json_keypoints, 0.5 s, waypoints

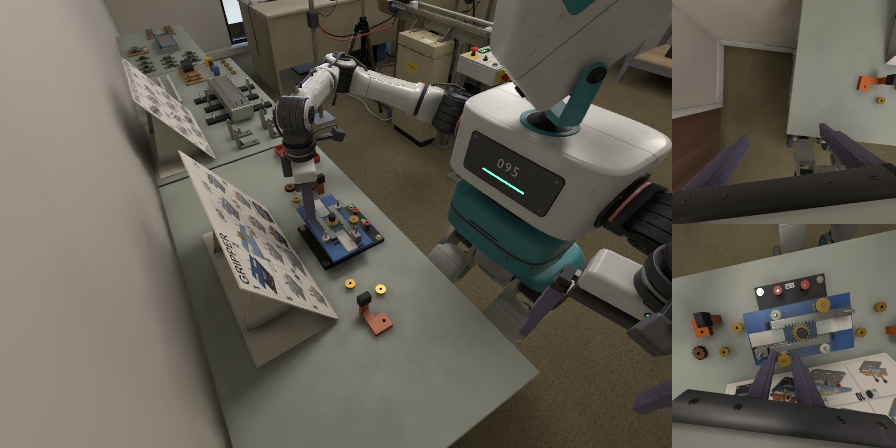R 467 -268 97, 0 0 -100, 36 93 0, 29. L 346 293 207, 0 0 -100, 23 -97 0, 128. Base. Camera 684 266 651, -32 -60 -73, -85 52 -5
{"right": {"points": [467.3, -268.0, 217.1, 458.6, -290.7, 97.1, 476.3, -245.1, 97.1]}, "left": {"points": [345.7, 292.9, 327.0, 363.0, 220.9, 207.0, 329.1, 365.0, 207.0]}, "base": [0.0, 0.0, 0.000]}

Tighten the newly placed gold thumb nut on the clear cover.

{"right": {"points": [467.4, -267.8, 217.0, 474.0, -291.3, 97.0, 461.2, -244.1, 97.0]}, "left": {"points": [345.6, 292.9, 327.1, 362.8, 221.0, 207.1, 328.9, 365.1, 207.1]}, "base": [-0.1, 0.0, 0.000]}
